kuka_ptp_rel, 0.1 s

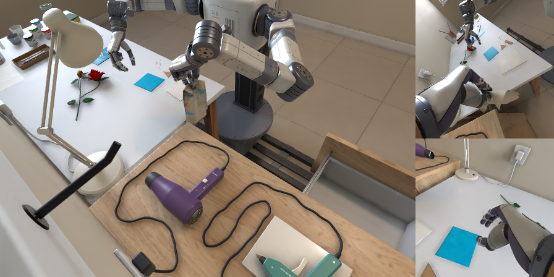R joints 77 70 -62 118 -97 64 -127, 520 -218 842, -4 42 -91, 100 9 0, 31, tips 15 24 124, 24 69 125, 6 70 125, -10 40 66, -21 39 59. L joints 85 41 -50 87 111 -98 -37, 525 169 929, 0 -2 -100, 0 100 -2, 0, tips 14 -36 124, 25 -47 125, 7 -50 125, -10 -43 56, -22 -42 51. Torso joints 442. Base. Camera 955 670 1445, -43 -45 -78, -65 76 -8

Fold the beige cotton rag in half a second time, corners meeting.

R: PTP_REL {A1 -0.03, A2 0.05, A3 0.00, A4 -0.02, A5 0.04, A6 -0.05, A7 -0.06}
R: GRIP(31.2)
L: PTP_REL {A1 -0.54, A2 -1.13, A3 -0.51, A4 0.50, A5 -0.96, A6 1.18, A7 0.76}
L: GRIP(0.5)
